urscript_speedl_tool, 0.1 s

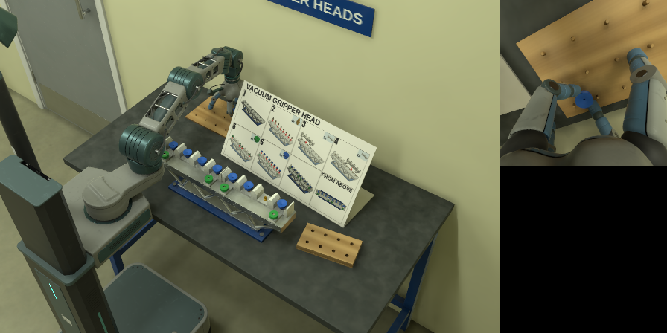R -110 1551 1837, 0 100 0, 27 0 96, 23, tips 0 -19 157, 102 0 153, 0 22 157, -99 0 155. Base. Camera 1579, -2 71 70, 100 3 0

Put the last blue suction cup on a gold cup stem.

speedl(in_tool([0.000, 0.000, -0.063, 0.00, 0.00, 0.00]), a=5)
rq_move(243)
set_thumb([0.000, 0.000, 0.000])
set_index([0.000, 0.000, 0.000])
set_middle([0.000, 0.000, 0.000])
set_ring([0.000, 0.000, 0.000])
set_base([0.000, 0.000, 0.00])
